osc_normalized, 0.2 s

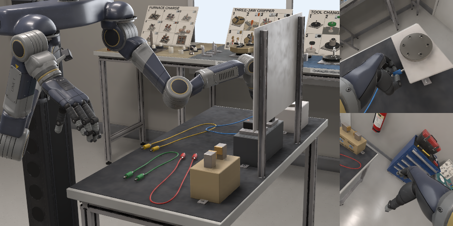R 397 -439 1098, 0 0 -100, 100 0 0, 96, tips 15 -12 123, 21 106 124, 4 106 125, -13 107 122, -28 104 102. L 541 510 885, 25 -22 -94, 5 -97 24, 2, tips 18 -34 106, 18 -57 108, 6 -45 62, -10 -43 55, -22 -42 51. Base. Camera 1256 -1455 1519, -49 83 -28, 87 50 -3

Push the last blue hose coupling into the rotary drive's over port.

[0.000, 0.000, 0.000, 0.000, 0.000, 0.000, -1.00, 0.000, 0.000, 0.000, 0.000, 0.000, 0.000, 0.000, 0.000, 0.000, 0.000, 0.000, 0.000, 0.000, 0.000, 0.000, 0.015, 0.000, 0.001, 0.000, 0.000, 0.000, 1.00, 0.000, 0.000, 0.000, 0.000, 0.000, 0.000, 0.000, 0.000, 0.000, 0.000, 0.000, 0.000, 0.000, 0.000, 0.000, 0.000, 0.000, 0.000]
